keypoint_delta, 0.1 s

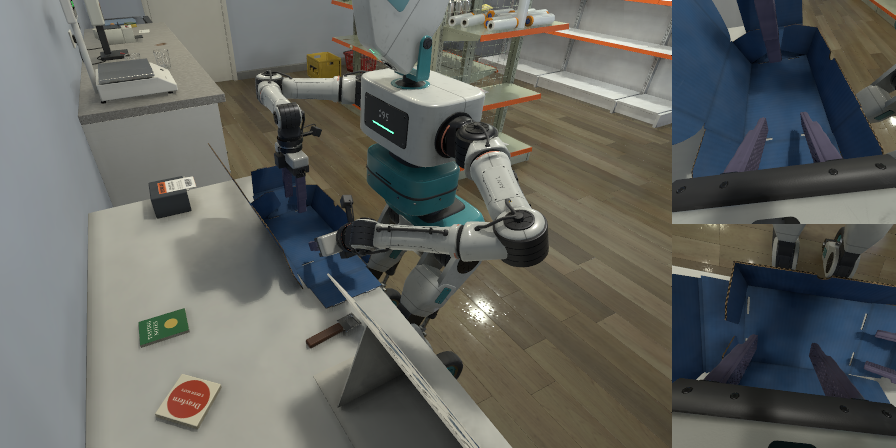R -130 643 1027, 0 100 1, 47 1 -88, 85. L -44 681 874, -38 61 69, 88 0 48, 54. Base. Camera 1522, -1 58 81, 100 1 0

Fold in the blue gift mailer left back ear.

R502524497500500499500500499 L500500500
